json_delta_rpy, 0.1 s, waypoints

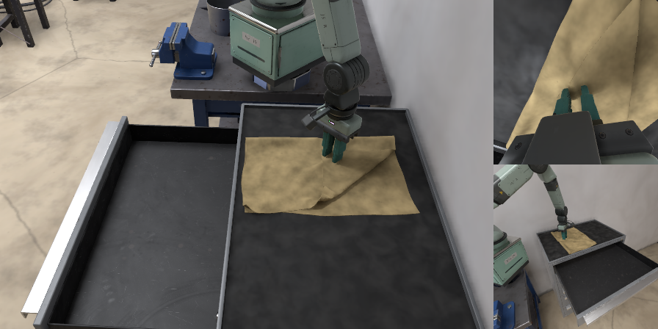R 415 -241 123, 0 0 -100, 100 2 0, 21. Camera 885 -938 850, -55 48 -68, 67 75 0

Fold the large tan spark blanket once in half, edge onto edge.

{"arm": {"position": {"x": 0.0, "y": 0.0, "z": -1.9}, "rotation": {"roll": 0.3, "pitch": 0.2, "yaw": -0.3}, "grip": 0.12}}
